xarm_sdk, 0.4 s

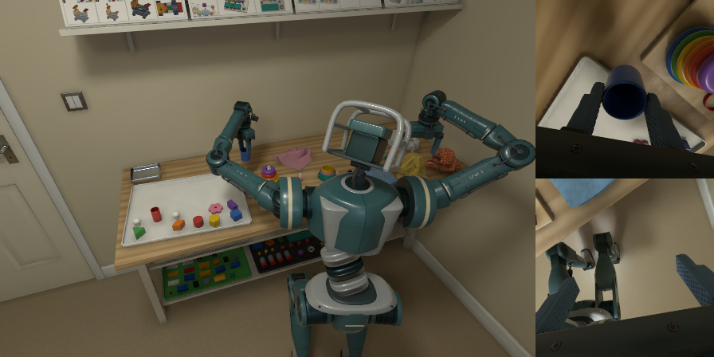R 285 -303 289, 0 0 -100, 0 -100 0, 110. L 506 397 172, 0 0 -100, -77 -63 0, 46. Base. Camera -743 277 909, 81 1 -59, 0 -100 -1
right.set_servo_cartesian([285.3, -303.4, 289.1, 180.0, 0.0, -0.1])
right.set_gripper_position(850)
left.set_servo_cartesian([506.3, 397.2, 171.8, 179.9, 0.2, -50.7])
left.set_gripper_position(355)
base.move(0.0, 0.0, 0.0)

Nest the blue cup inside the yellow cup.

right.set_servo_cartesian([285.3, -303.5, 289.0, 180.0, 0.0, -0.1])
left.set_servo_cartesian([536.5, 317.4, 170.7, 180.1, 0.1, -50.6])
left.set_gripper_position(318)
base.move(0.0, 0.2, 0.0)
